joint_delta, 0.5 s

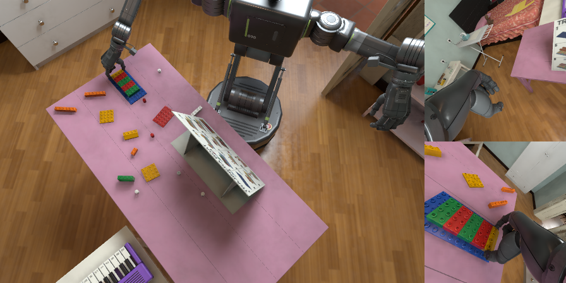R joints 98 112 -119 101 58 -30 40, 295 -633 27, 1 1 -100, 87 -50 0, 39, tips 16 9 124, 16 81 125, 6 45 63, -10 43 56, -22 42 50. L joints 94 80 -39 112 81 -108 39, 389 428 409, 0 0 -100, -97 -25 0, 26, tips 15 -26 124, 21 -67 126, 4 -67 125, -12 -68 122, -28 -70 109. Torso joints 220. Base. Camera 942 41 1223, -36 -9 -93, -31 95 3

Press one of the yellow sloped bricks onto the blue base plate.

R501503499504492501504504t500497500i500503500m500500500r500499500l501500500 Lt500500500i500500500m500500500r500499500l500500500 B500500500
